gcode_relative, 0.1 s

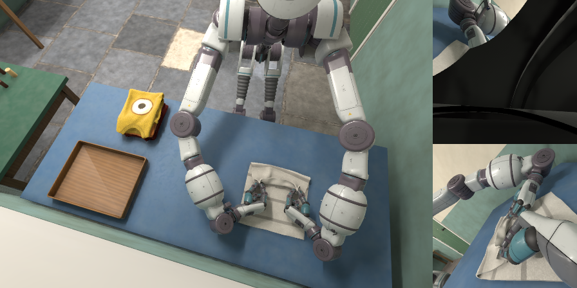R 709 5 33, -92 18 -34, 21 98 -4, 0, tips 22 50 152, 24 70 154, 9 56 78. L 721 180 31, -92 14 -36, 9 98 16, 0, tips 22 -48 152, 25 -69 153, 9 -56 79. Base. Camera 952 -145 1053, -39 -6 -92, -11 99 -2

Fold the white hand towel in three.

T1 G91 G1 X1.5 Y-2.0 Z0.6 A-0.3 B-1.1 C0.0 S0.0
T2 G91 G1 X0.9 Y2.0 Z0.6 A0.1 B-1.0 C0.0 S0.0
